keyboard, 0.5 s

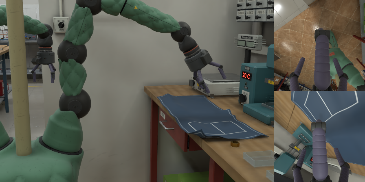R 292 246 1264, 53 85 1, -85 53 -4, 102. L -441 295 1622, 0 100 0, 98 0 18, 102. Camera 1269, 0 21 98, 100 -1 0

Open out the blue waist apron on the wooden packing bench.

R> d2 r16 w109 q5
